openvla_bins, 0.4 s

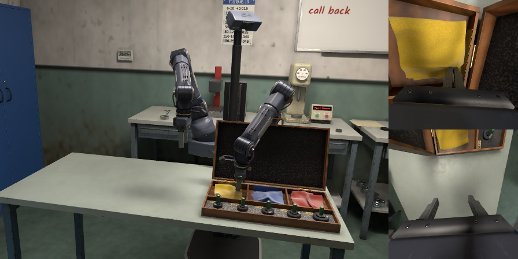R -49 58 1448, -3 97 24, -19 23 -95, 72. L 201 264 1475, -5 87 49, 19 -48 86, 3. Base. Camera 636, 3 -97 -24

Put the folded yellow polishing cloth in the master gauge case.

125 123 135 128 128 128 180 127 124 126 128 128 128 15 128 128 128
